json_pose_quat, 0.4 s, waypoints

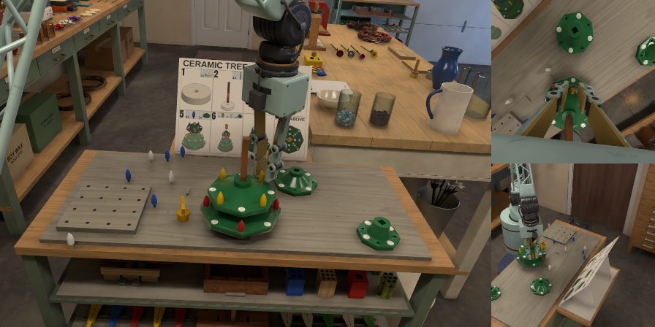R 483 -469 134, 0 0 -100, -72 -70 0, 26. Camera -282 -390 613, 85 -3 -52, 0 -100 6
{"arm": {"position": [0.483, -0.469, 0.134], "rotation": [0.001, -0.921, 0.390, 0.001], "gripper": 0.026}}

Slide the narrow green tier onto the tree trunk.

{"arm": {"position": [0.523, -0.502, 0.157], "rotation": [0.000, -0.858, 0.513, -0.001], "gripper": 0.056}}
